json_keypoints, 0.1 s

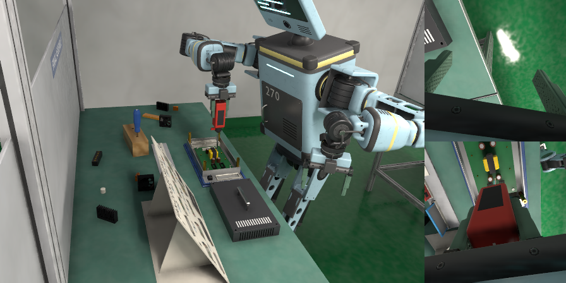R 354 -48 243, -1 0 -100, -98 19 1, 42. L 262 451 184, 1 1 -100, -74 68 0, 110. Base. Camera 1036 1076 806, -45 -76 -46, -88 48 6
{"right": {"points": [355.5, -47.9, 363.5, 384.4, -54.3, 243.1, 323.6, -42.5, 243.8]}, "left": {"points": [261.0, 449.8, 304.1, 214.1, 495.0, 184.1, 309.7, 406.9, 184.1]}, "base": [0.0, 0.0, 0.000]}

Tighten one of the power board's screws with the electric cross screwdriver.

{"right": {"points": [332.5, -6.0, 353.5, 356.4, -10.9, 233.1, 305.7, -0.1, 233.8]}, "left": {"points": [260.9, 449.7, 304.2, 214.1, 494.8, 184.2, 309.7, 406.7, 184.2]}, "base": [0.2, -0.2, 0.000]}
